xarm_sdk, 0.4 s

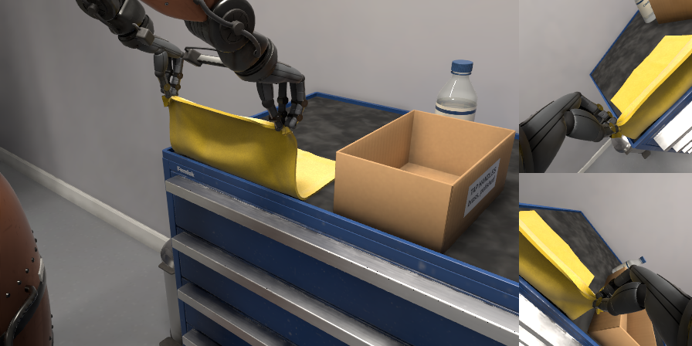R 580 129 1033, 11 9 -99, 73 67 14, 0, tips 11 29 105, 14 41 105, 3 42 106, -11 38 102. L 390 319 1034, 1 1 -100, -71 -71 -1, 0, tips 13 -31 105, 18 -42 106, 4 -41 106, -11 -38 103. Camera 502 -615 1293, 5 90 -43, 100 -6 -2
right.set_servo_cartesian([580.1, 129.1, 1032.5, 171.9, 0.3, 132.6])
right.set_gripper_position(0)
right.move_thumb(10.5, 29.4, 105.5)
right.move_index(14.3, 41.4, 105.0)
right.move_middle(2.8, 42.4, 106.1)
right.move_ring(-10.6, 38.3, 101.8)
left.set_servo_cartesian([389.8, 319.2, 1033.8, -179.3, -0.1, -45.0])
left.set_gripper_position(0)
left.move_thumb(12.8, -31.4, 105.0)
left.move_index(18.5, -42.2, 105.5)
left.move_middle(3.5, -40.8, 106.2)
left.move_ring(-10.5, -38.3, 102.6)

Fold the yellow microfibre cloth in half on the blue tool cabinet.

right.set_servo_cartesian([635.5, 178.2, 999.9, 162.3, 0.4, 128.2])
right.move_thumb(14.3, 51.4, 97.5)
right.move_index(16.0, 30.7, 101.0)
right.move_middle(3.6, 36.1, 102.6)
right.move_ring(-10.5, 38.2, 101.7)
left.set_servo_cartesian([441.0, 370.4, 1000.9, -179.5, 0.0, -44.9])
left.move_thumb(14.4, -51.5, 97.0)
left.move_index(16.6, -31.5, 100.9)
left.move_middle(4.0, -34.1, 102.8)
left.move_ring(-10.5, -38.2, 102.6)
